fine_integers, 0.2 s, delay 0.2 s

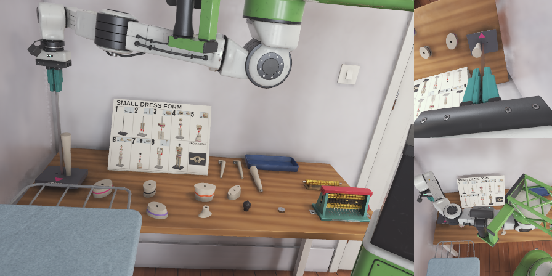R 985 159 371, 1 0 -100, 84 55 0, 8. Base. Camera -2 776 683, 48 -79 -38, -82 -56 10
98529,15929,37083,14910,27547,0,792,0,0,0

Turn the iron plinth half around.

97995,15476,37833,19545,24578,29,0,-3,-3,0
